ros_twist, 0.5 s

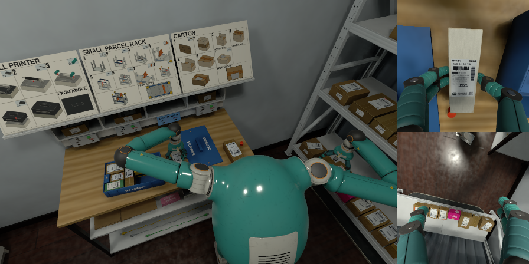R 199 -520 71, 0 0 -100, 87 50 0, 126, tips 0 -75 146, 12 74 147, -12 74 147. L 375 344 46, -8 5 -100, -20 98 7, 46, tips 0 32 146, 12 -32 147, -12 -31 147. Base. Camera -365 265 1084, 67 -5 -74, -11 -99 -3

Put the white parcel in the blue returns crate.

right_twist: {linear: {x: 0.000, y: 0.000, z: 0.000}, angular: {x: 0.00, y: 0.00, z: 0.00}}
right_gripper: {position: 0.126}
right_thumb: {thumb_x: 0.000, thumb_y: 0.000, thumb_z: 0.000}
right_index: {index_x: 0.000, index_y: 0.000, index_z: 0.000}
right_middle: {middle_x: 0.000, middle_y: 0.000, middle_z: 0.000}
left_twist: {linear: {x: 0.000, y: 0.000, z: 0.000}, angular: {x: 0.00, y: 0.00, z: 0.00}}
left_gripper: {position: 0.028}
left_thumb: {thumb_x: 0.000, thumb_y: -0.050, thumb_z: -0.020}
left_index: {index_x: 0.000, index_y: 0.046, index_z: -0.014}
left_middle: {middle_x: 0.000, middle_y: 0.039, middle_z: -0.013}
cmd_vel: {linear: {x: 0.000, y: 0.000}, angular: {z: 0.000}}
